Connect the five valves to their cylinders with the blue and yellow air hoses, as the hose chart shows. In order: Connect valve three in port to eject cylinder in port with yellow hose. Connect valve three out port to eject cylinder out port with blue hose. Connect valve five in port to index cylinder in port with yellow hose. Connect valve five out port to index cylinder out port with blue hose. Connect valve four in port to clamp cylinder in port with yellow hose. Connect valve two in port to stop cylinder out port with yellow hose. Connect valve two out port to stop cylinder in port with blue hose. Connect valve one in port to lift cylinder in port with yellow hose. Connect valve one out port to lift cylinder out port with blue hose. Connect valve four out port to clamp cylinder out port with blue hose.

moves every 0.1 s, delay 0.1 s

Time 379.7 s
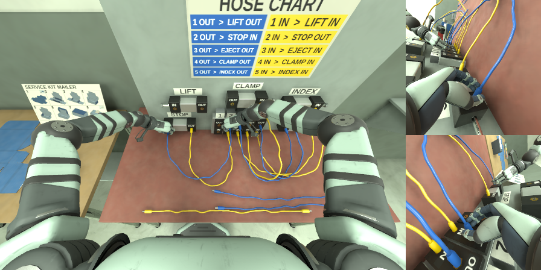C554 R539651373512593535401511502012t513526605i520551606m506551606r492534555e587569304 L454660373501594535400500502013t513474604i520449606m505448605r492466555e412572304 E500554

R501500499500500500500t500501500i500493500m499499500 Lt500496500i500506499m500505500
Rt501508498i499495498m499496498 Lt500499500i500502499m500501500
Rt502523490i497489494m499489494r500500498 Lt501486495i499507497m499506497r500500499
R501499499t505535482i496484491m499483491 Lt503472487i497513494m499512493r500500497
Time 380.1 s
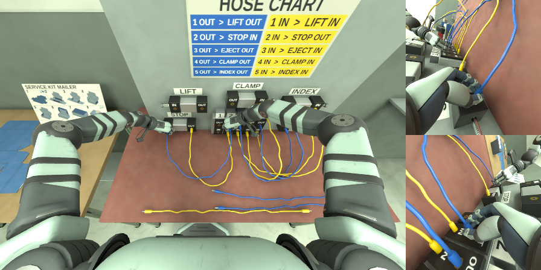C554 R539651373511593535401511502009t513527605i520548606m505550605r492534555e587569304 L454660373501594535400500502010t513474605i520451605m505450606r491466556e412572304 E500554

Rt505536480i496482491m499482490r500500498 L500499499t505464479i496518491m499517490
R500498499i497480491r500500498 Lt505466481i496519491r500500498
Rr500500498 L500498499t505466481m499517491r500500498
R500498500r500500498 L499497500500501501500t505466480i494519491m500518490r500500498
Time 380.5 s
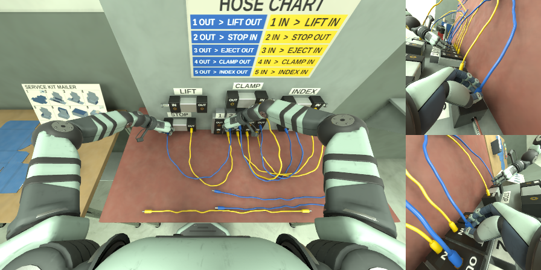C554 R539651373512593535401511502007t512530604i519548606m504550605r492534552e587569304 L454660373501594535400500502006t513470604i522453605m504451605r492466553e412572304 E500554

R500497502500499500500i497480490m500481490r500500498 L499498501t505465480r500500498
R501497504501498500500 L499498503500502500500
R502497505501498500500r500500498 L498498505i496521490r500500498
L498499505501501500500
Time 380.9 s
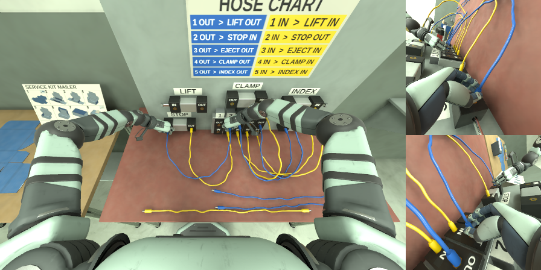C554 R539650374511593535401511500006t513530604i521548605m504550605r492534550e586569305 L453659373501594534400500505006t512470604i519451606m504450605r492466550e413572305 E500554

R500499504
Rm500481489r500501498 Lm500519490r500499498
hold
hold
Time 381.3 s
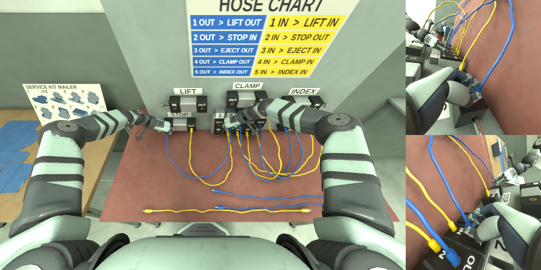C554 R539650375511593535401512499006t514530604i522548605m504550605r492535548e585569306 L453659374502594534400500506006t513470604i521452606m504450605r492465548e414573306 E500554

R501499504 L499499505
R501500505r500501499 L499499506r500499499
R501500506501499500500 L498498507501500500500
R502499507 L497498508
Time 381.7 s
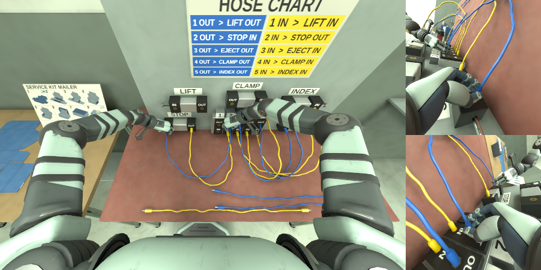C554 R539651375510593535401512499006t514530604i522548605m504549605r492536547e584569307 L453659375502594534400500506006t513470604i521452606m505450605r491464547e415573306 E500554

R502499508 L497499509501500500500
L498499509
R502499508 L498499509
hold
